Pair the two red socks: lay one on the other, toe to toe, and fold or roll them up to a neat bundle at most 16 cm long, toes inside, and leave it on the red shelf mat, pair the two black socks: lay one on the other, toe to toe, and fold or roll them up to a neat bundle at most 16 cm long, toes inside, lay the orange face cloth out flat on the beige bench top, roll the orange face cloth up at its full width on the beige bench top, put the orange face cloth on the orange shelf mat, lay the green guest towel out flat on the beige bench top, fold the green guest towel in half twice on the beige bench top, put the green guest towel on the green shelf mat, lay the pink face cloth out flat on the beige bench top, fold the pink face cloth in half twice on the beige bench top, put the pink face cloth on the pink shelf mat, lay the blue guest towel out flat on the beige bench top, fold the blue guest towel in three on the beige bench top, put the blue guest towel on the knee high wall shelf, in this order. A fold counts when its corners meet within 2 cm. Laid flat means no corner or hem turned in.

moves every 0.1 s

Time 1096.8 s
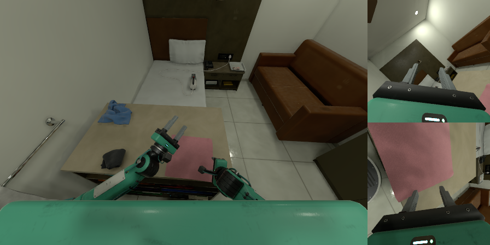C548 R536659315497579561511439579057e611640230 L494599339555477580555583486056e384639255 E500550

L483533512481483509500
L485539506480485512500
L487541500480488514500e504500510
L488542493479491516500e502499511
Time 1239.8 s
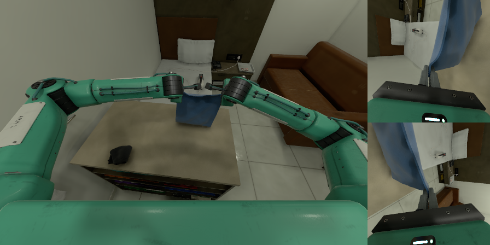C548 R548597382510566575508425565004e625584306 L493597388510565575491576435004e396560330 E500550

hold
hold
hold
hold
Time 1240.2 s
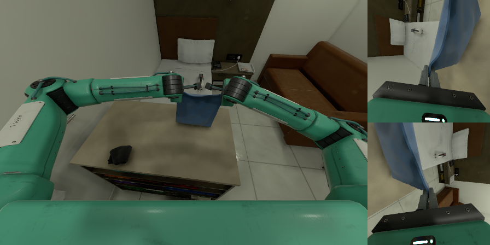C548 R548597382510566575508425565004e625584306 L493597388510566575491575435004e396559330 E500550

hold
hold
hold
hold
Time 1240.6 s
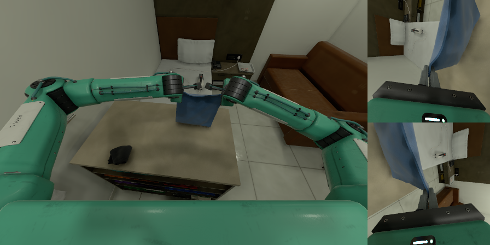C548 R548596382510566575508425565004e625584306 L493596388510566575491575435004e396559330 E500550

R499500497 L499501497
R498507489498500501500 L498509489498500500500
R497516479497500501500 L497517479497500500500
R497520474496500500500 L496521474497500500500
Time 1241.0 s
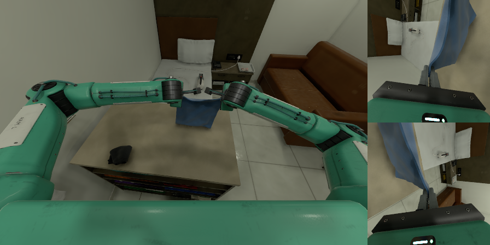C548 R547600377509568573509426567004e626585305 L492601384510568573491574433004e395561329 E500550

R497521473496500500500 L496521474496500501500
R496522474496500501500 L496521474496500501500
R496522474496500501500 L497520474496499501500
R496521473496500500500 L496521474496499500500
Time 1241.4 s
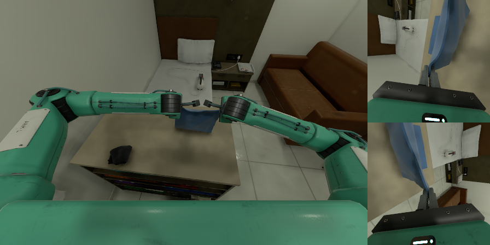C548 R546611365509572569509431572004e627590301 L491611371509572569491569428004e393566328 E500550

R496521473496500500500 L496522474496500500500e497509497
R496522474495500500500 L496523473495500501500
R496523474495500500500 L497522474495500501500
R497522474495500501500e502508492 L497522474495500501500
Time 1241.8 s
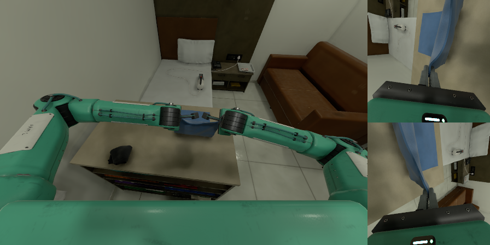C548 R544620356508576564509435576004e628595298 L489620362508576564490565425004e392571327 E500550

R497522474495500501500e502507492 L496522474495500501500
R496522474495500501500 L497522473495500500500
R496522474495500500500 L497523473495500500500
R496523474495500500500 L496522474496500501500
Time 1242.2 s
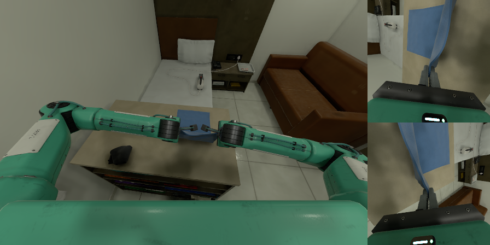C548 R543630345508581558510441580004e629599294 L488630351508581559490559420004e392578325 E500550

R496522474496500501500 L496522475496500501500
R497522475497500501500 L496522475496500500500
R497522476498500500500 L496522477
R497522477 L497522478499500500500
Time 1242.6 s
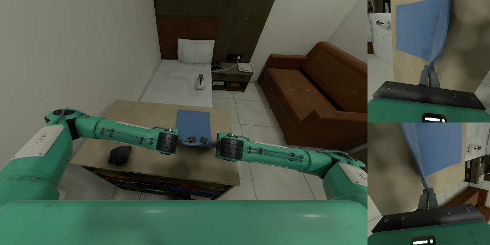C548 R541641333507583555510445583004e629604289 L486641340507583555490555417004e391584323 E500550

R497521478499500500500 L497522478499500501500
R497521478498500500500 L497522478e501512495
R496521478 L497522477499500500500e500512495
R496521478499500500500 L497521477498500500500
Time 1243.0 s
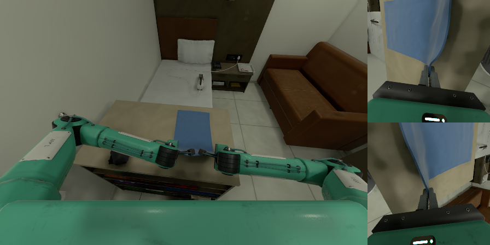C548 R540651324507584553510446584004e628609285 L485652330507584553489554416004e392591321 E500550

R497522478 L497522477
R497520479502500500500 L497520480502500500500
R497520480505500499500 L496520480506500499500
R498519480507500499500 L497519480507500499500
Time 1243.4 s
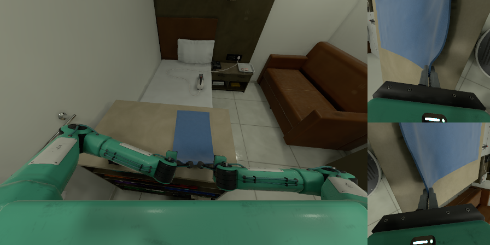C548 R539660316508582557510443581004e627615279 L484661322507582557490558419004e392599317 E500550

R498517481506500499500e498509489 L497517481506500499500
R499510488504500500500e499505495 L498510488504500499500
R499503496
L500500499
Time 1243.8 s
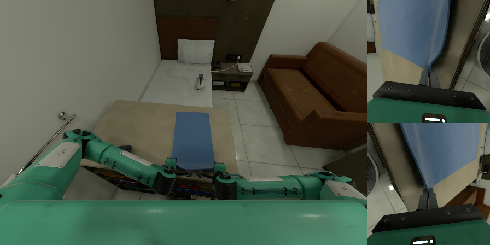C548 R539664312508579561510439578004e627617276 L483664318508579561490562422004e393604314 E500550

hold
hold
hold
R495502496501500499500 L495503496501500500500
R490506494502500499500 L490506494502500500500
